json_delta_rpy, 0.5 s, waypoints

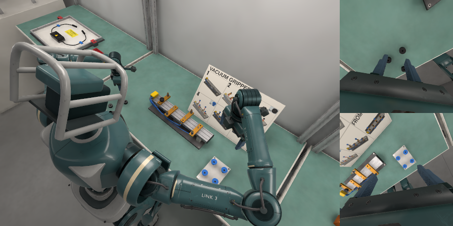R 386 -350 276, 0 0 -100, -55 -83 0, 110. L 405 311 107, 0 -1 -100, -82 -57 0, 46. Base. Camera -68 -392 923, 48 36 -80, 60 -80 0

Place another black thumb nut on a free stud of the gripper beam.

{"right": {"position": {"x": -0.1, "y": 0.0, "z": -0.2}}, "left": {"position": {"x": -20.0, "y": 56.5, "z": -40.3}, "rotation": {"roll": -0.2, "pitch": 0.1, "yaw": 30.1}}}
